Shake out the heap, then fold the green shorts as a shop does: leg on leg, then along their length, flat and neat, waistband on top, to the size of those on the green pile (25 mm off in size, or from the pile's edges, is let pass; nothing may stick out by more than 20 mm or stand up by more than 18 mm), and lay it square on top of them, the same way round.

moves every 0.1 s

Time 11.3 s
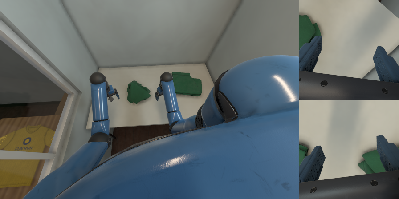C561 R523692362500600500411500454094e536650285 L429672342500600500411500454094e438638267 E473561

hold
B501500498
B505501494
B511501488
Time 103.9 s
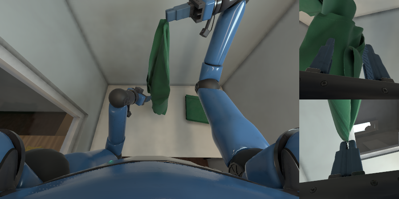C557 R511539357403518483517500401003e562598327 L491630340541573555419500559052e450651262 E500557

hold
hold
hold
hold
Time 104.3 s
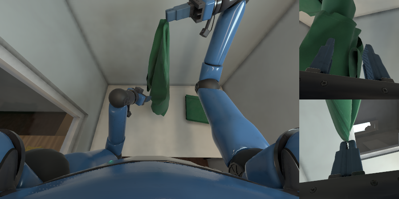C557 R511539357403518483517500401003e562598327 L491630340541573555419500559052e450651262 E500557

hold
hold
hold
hold
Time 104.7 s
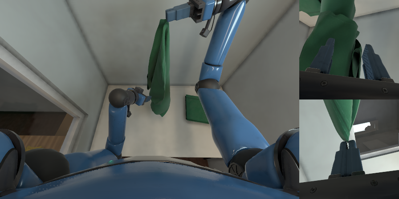C557 R511539357403518483517500401003e562598327 L491630340541573555419500559052e450651262 E500557

hold
hold
hold
hold
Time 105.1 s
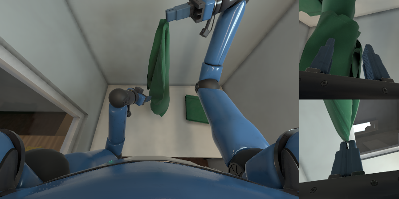C557 R511539357403518483517500401003e562598327 L491630340541573555419500559052e450651262 E500557

hold
hold
hold
hold
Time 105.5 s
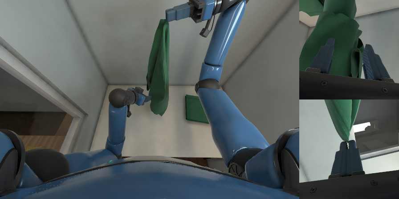C557 R511539357403518483517500401003e562598327 L491630340541573555419500559052e450651262 E500557

hold
hold
hold
hold
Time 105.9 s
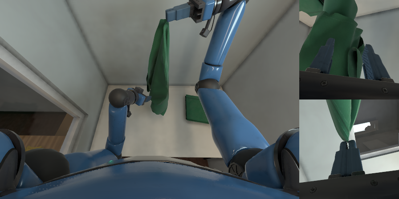C557 R511539357403518483517500401003e562598327 L491630340541573555419500559052e450651262 E500557

hold
hold
hold
hold
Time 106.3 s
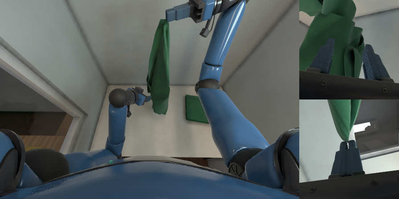C557 R511539357403518483517500401003e562598327 L491630340541573555419500559052e450651262 E500557

hold
hold
hold
hold
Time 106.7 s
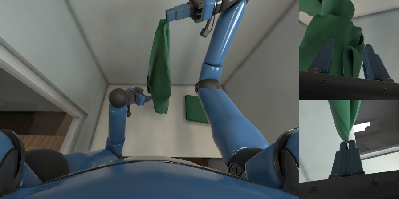C557 R511539357403518483517500401003e562598327 L491630340541573555419500559052e450651262 E500557

hold
hold
hold
hold
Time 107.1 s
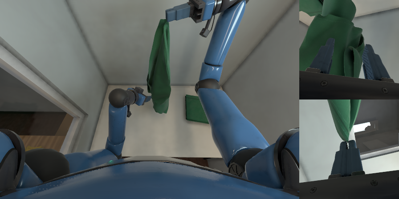C557 R511539357403518483517500401003e562598327 L491630340541573555419500559052e450651262 E500557

hold
hold
hold
hold
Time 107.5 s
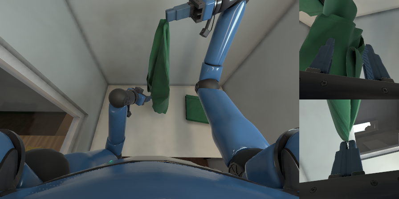C557 R511539357403518483517500401003e562598327 L491630340541573555419500559052e450651262 E500557

hold
hold
hold
hold
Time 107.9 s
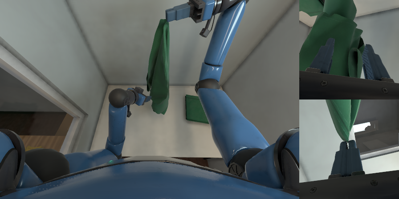C557 R511539357403518483517500401003e562598327 L491630340541573555419500559052e450651262 E500557

hold
hold
hold
hold
